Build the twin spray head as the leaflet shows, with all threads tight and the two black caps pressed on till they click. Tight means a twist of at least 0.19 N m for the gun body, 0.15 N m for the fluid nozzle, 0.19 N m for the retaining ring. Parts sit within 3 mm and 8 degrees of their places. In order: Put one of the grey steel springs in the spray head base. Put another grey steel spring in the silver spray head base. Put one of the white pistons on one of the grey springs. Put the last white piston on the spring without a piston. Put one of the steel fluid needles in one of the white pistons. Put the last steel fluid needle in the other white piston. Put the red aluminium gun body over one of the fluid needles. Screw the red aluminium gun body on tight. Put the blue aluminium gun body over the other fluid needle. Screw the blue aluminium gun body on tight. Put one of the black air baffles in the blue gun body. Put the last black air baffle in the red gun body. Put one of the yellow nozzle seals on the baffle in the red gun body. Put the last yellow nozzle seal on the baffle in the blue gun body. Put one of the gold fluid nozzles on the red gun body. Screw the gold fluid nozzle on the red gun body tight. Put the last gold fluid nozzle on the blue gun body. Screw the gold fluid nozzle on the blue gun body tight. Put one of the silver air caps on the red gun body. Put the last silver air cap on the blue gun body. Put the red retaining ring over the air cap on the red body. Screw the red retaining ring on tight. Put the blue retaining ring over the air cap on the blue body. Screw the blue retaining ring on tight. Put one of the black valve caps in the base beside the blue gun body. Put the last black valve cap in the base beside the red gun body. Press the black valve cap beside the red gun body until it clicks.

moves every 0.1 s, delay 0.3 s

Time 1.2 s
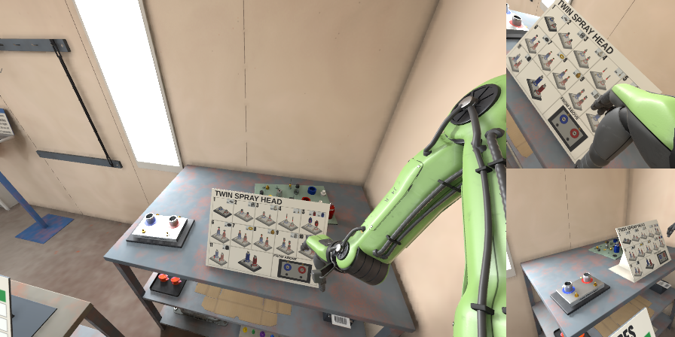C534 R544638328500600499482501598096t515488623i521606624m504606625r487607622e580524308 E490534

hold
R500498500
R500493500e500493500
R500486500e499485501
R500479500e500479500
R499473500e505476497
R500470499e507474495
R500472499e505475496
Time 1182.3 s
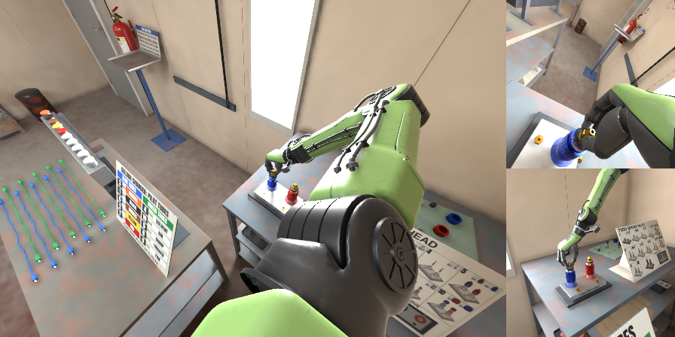C550 R523666383500600499435501576007t514535623i524556624m505558624r490541558e573561336 E448550

R502501500499516501500r500500503
R501501501499516498500r500499504
R500501501499516498500t502503500m500498500r500499504
R499501500500516500500t501502500i499500500m500501500r500499503
R499501499500515503500i499498500m500500501r500499503
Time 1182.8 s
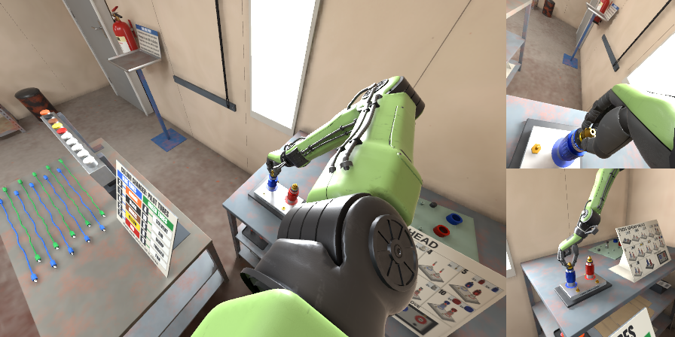C550 R523666383499600498455501590010t513533624i524558625m506560625r490542557e570558338 E448550

R501500499500515506500i500500499m500501500
R501500500499512506500t501503499r500500502
Ri500498500m500498500
R500500500500502501500t500503499i499499500m500499500
R500500500t500506499i499497500m500497499
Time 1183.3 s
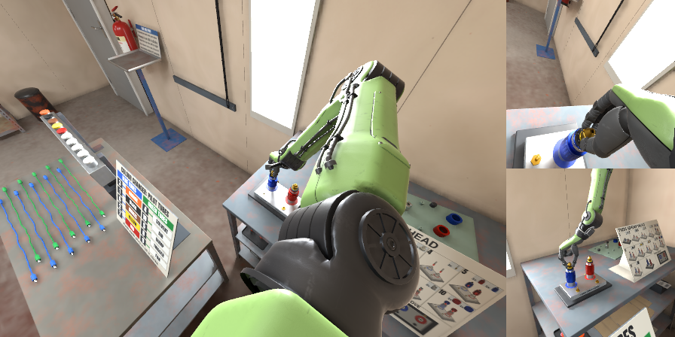C550 R524666383494600498485501599012t515533625i524560625m506560625r490540563e561553344 E448550

Rt500509498i499495499m500495498r500500497
Rt500506499i500498499m500497499
Rt500504499m501498499
Rt500503499i499500499m501499499
Rt500497500i499505500m501504500r500500502
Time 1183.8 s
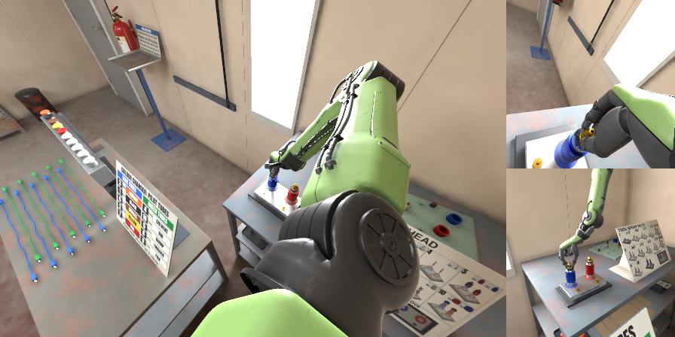C550 R523666383492600499488500599010t516534624i524559625m506560625r490541562e561553344 E448550

Rt499491500i499510500m500509500r500499504
Rt499488500i500511500m500511500r500499505
hold
hold
hold
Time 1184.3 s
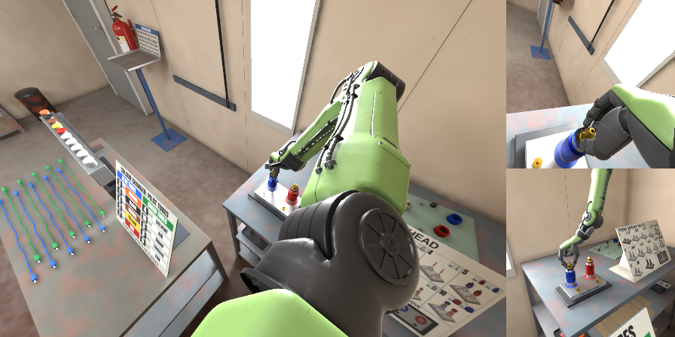C550 R524667382492600498488501599023t515529624i523566625m506566625r490540564e561553343 E448550

hold
R499500501500496498500
R499500500500491494500
R499500500500486493500
R498500499500484495500
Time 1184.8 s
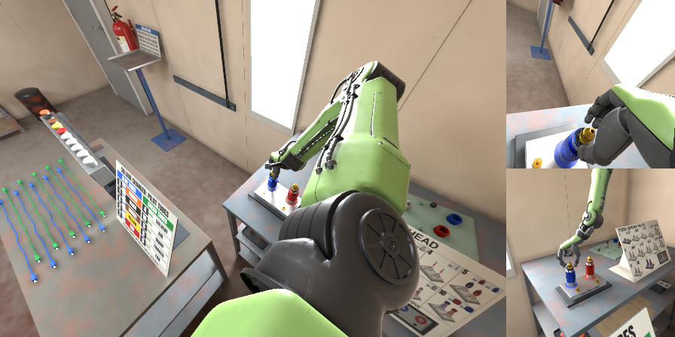C550 R524666383492600498487501599035t515522624i524571625m506572625r490540566e561553343 E448550

R499499500500484498500
R501500500501485502500
R501500500501485502500
R500501499502485500500
R499500500501484498500
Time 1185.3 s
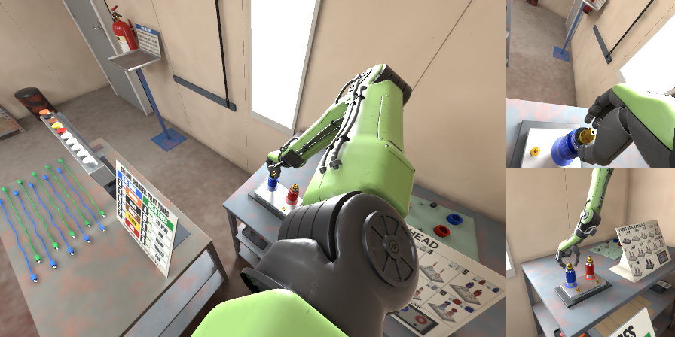C550 R523666383501600498463503593035t515522624i524571625m506572625r490540566e564554342 E448550

R499501500500484499500
R499501500499484500500
R501500500499485502500
R501499500500485501500
R500499499503485500500
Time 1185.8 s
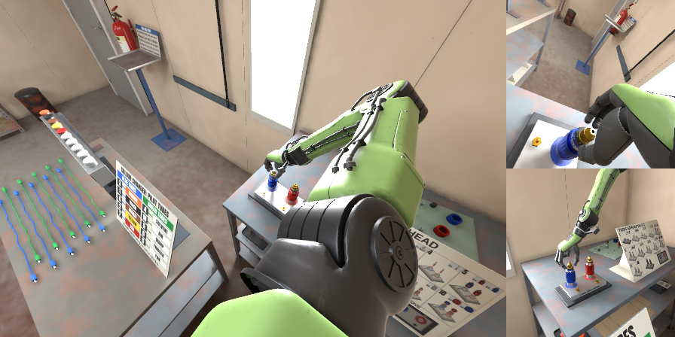C550 R524667383502600499439502579035t515522624i524571625m506572625r490540566e573559336 E448550

R499499499503488499500
hold
hold
R500500499500500500500
hold
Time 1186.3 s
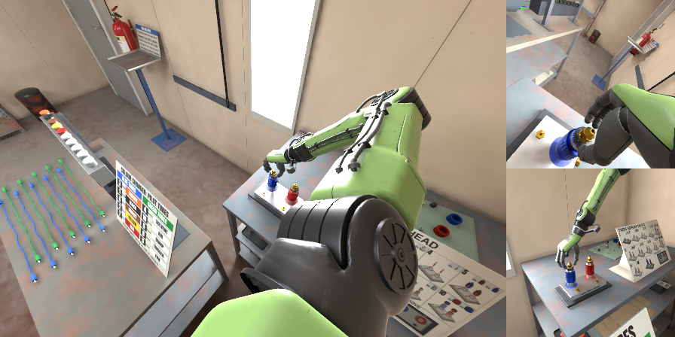C550 R523667383501600502421500562035t515522624i524571625m506572625r490540566e574561335 E448550

hold
R500500499502496500500
R500500499503491499500
R500499499504489498500
R499499499504490498500
R499499499503494499500
hold
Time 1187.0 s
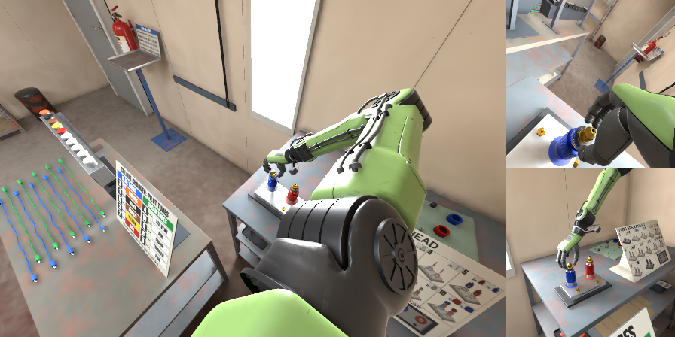C550 R523667382502600505416499555035t515522624i524571625m506572625r490540566e575562334 E448550

R500500500
hold
hold
hold
Rt500508500i500494500m500492500
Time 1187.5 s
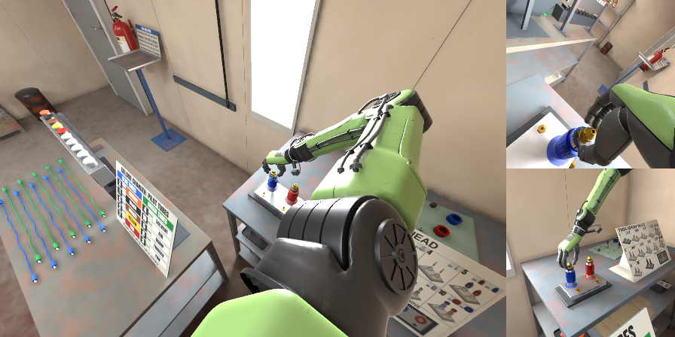C550 R523667382503600508413498549035t515522624i524571625m506572625r490540566e575562334 E448550

Rt500512500i500490500m500489500
Ri500490500m500490500
Rt501505499i500498500m500498499r500500499
Rt502514495i499496498m500495497r500500498
Rt503524490i498491496m499491495r500500497
Rt503525489i498490496m499490495r500500497
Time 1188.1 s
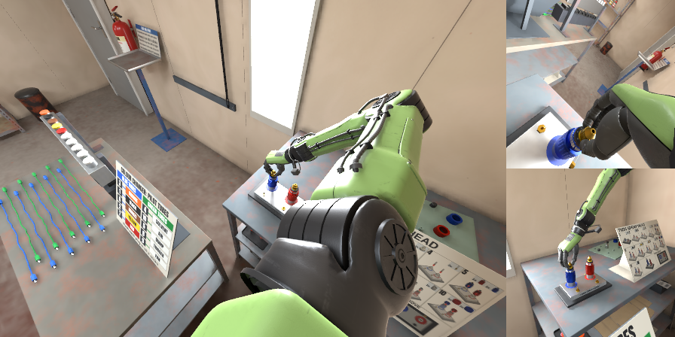C550 R523667383503600508413498549016t515531624i524562625m506562625r490540566e575562334 E448550

Rt503522491i499490497m499491496r500500497
R498499500498503500500r500500497
R498500499496508501500t504521492r500500497
R498500499495512502500t505521492i498490497m500492498r500501497
R497501499495514503500t506522491i497489496r500501497
